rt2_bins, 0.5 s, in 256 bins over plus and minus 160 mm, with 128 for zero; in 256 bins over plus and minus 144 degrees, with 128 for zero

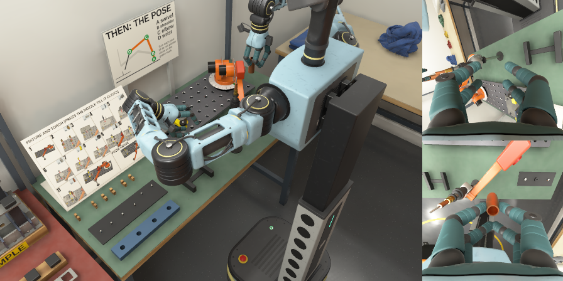R 307 -80 1234, 0 -1 -100, 3 -100 1, 14, tips 19 -15 130, 19 15 130, -19 5 126, -19 -5 127. L 334 249 1130, -31 -67 -67, 23 63 -74, 38, tips 18 27 131, 19 -27 131, -19 -27 131, -19 27 131. Base. Camera -360 886 1987, 48 -52 -70, -74 -68 -1

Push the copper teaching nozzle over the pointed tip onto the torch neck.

0 121 194 160 128 128 143 255 128 128 128 128 128 128 128 128 128 128 128 128 128 129 128 128 128 128 167 128 128 128 128 128 128 128 128 128 128 128 128 128 128 128
